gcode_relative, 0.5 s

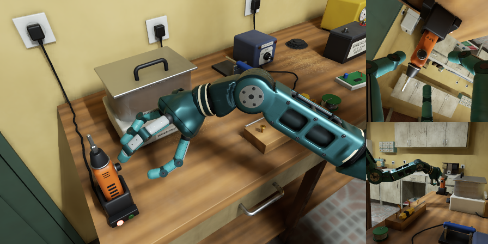R 680 -6 137, 65 61 -46, -69 72 -2, 81, tips 0 -49 153, 42 24 153, -42 24 153. Camera 496 262 474, 23 -72 -65, -97 -25 -7

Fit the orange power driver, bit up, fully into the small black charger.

G91 G1 X-33.3 Y-33.6 Z43.6 A0.0 B0.0 C0.0 S91.5
M100 (thumb) 0.0 -1.5 0.0
M100 (index) 1.0 0.5 0.0
M100 (middle) -1.0 0.5 0.0
